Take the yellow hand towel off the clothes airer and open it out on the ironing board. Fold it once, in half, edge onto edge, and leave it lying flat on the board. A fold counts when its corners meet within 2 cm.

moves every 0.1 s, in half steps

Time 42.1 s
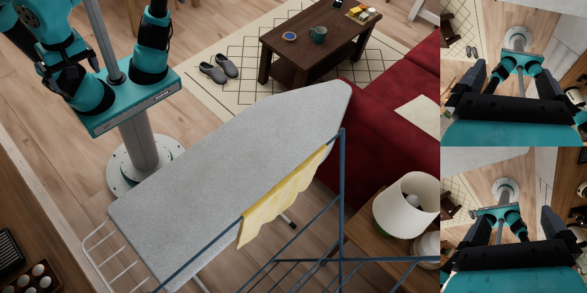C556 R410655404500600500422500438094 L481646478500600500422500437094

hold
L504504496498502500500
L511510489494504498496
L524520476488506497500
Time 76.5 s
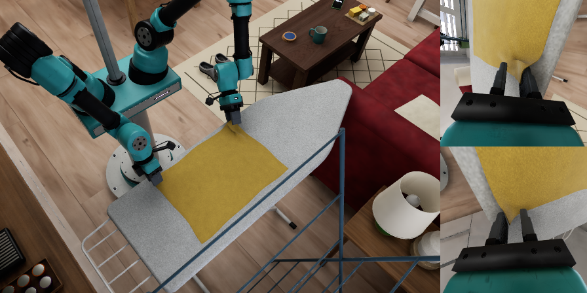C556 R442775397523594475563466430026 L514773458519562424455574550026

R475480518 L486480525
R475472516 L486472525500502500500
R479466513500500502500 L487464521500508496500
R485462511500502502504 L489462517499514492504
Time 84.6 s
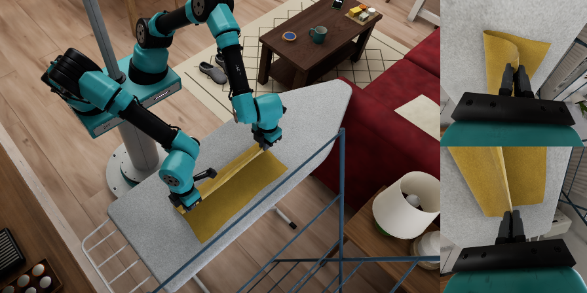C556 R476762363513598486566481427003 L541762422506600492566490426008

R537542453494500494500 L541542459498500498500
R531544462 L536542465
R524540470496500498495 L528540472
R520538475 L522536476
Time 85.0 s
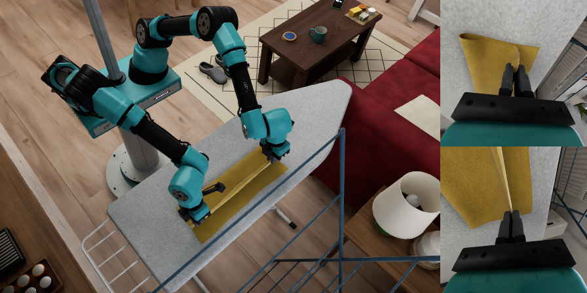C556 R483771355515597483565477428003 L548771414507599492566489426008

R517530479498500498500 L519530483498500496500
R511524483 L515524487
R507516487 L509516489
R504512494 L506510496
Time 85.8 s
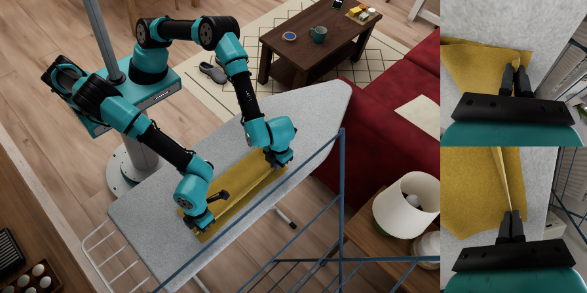C556 R486776352516597483565477428003 L551776411508599491566488426008

hold
R500500498 L502500502
R502502498 L504502500
R504502498 L506502500
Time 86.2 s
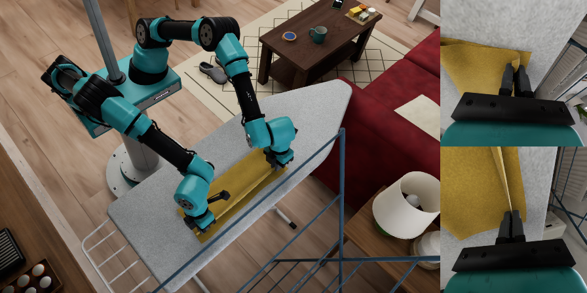C556 R487776352516597483565477428003 L552776411508599491566488426008

L506500500
R500500498
hold
hold
hold
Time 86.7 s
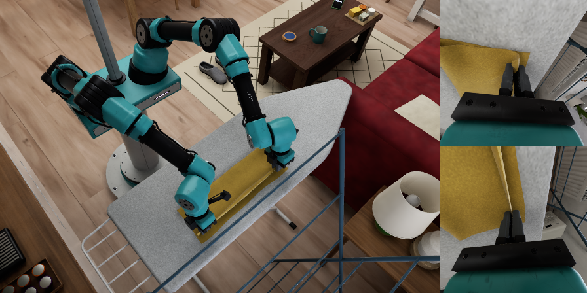C556 R487776351516597483565477428003 L553776411508599491566488426008

R498502500498502500519 L500500502500500500514
hold
R498500500500500500500
hold
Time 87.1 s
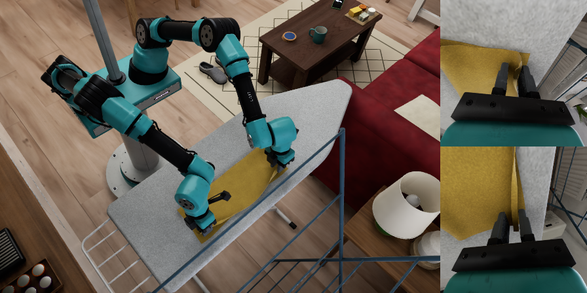C556 R487776351516597482565476428022 L553776411508599491566488426022

hold
hold
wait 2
R504500498 L502500496
R506500494 L506500494
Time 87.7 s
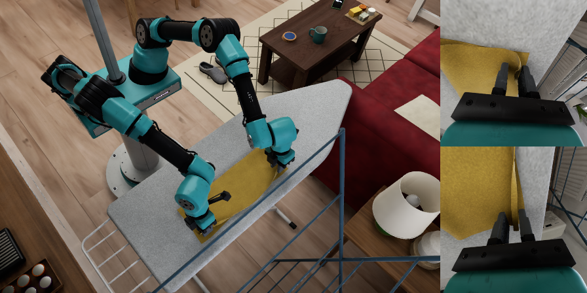C556 R487776351516597482565476428022 L553776410508599491566488426022

R509502489 L509502489
R513502485 L515502485
R519500481 L519500481
R520492477500500498503 L521492479
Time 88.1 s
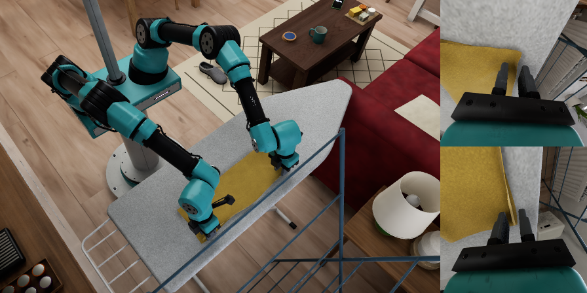C556 R491776347516597482565476428022 L556776407508599491566488426022

R519484479500500500503 L517484479
R513472485500500500506 L513472485500500500507
R504460498 L504460496
R493446509498500500510 L493448509500500500516
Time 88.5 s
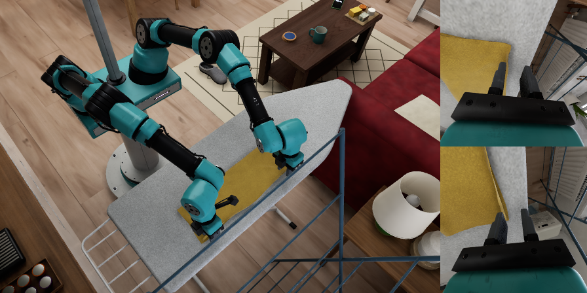C556 R492769345516597482565476428033 L558769405508599491566488426033

R480436523 L479436521
R470434534500500500513 L470434532500500500512
R463434541 L463434543
R461440543502500500510 L461438545500500500510
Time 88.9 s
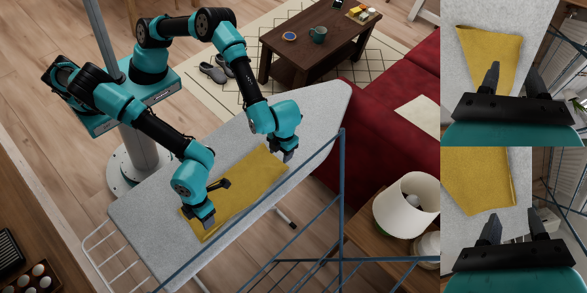C556 R486756352516597482565476428050 L552756411508599491566488426050

R467450538 L467448538
R472458532 L472460530502500500503
R479470521500500500503 L479472521
R487482513 L487482513
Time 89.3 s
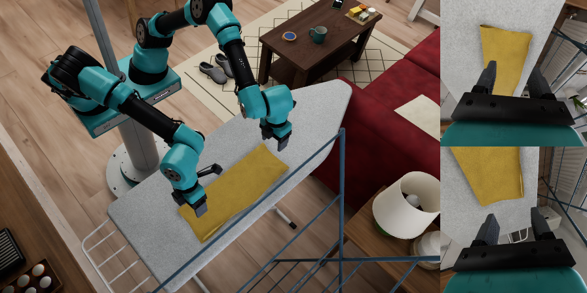C556 R480747359517597482565475428060 L546747418509599491566488426060

R494492506 L494492506
hold
L500500500
hold
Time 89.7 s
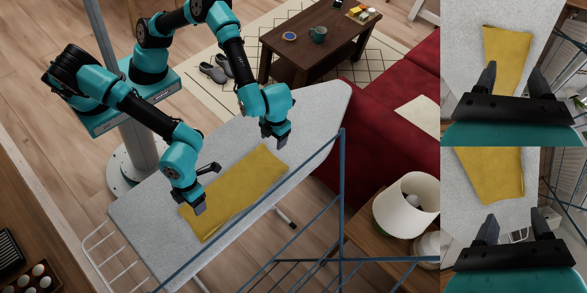C556 R479746359516597482565476428060 L545746419508599491566488426060

hold
hold
hold
hold
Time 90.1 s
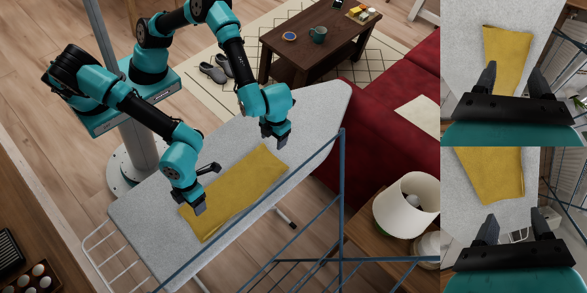C556 R479746359516597482565476428060 L545746419508599491566488426060

done
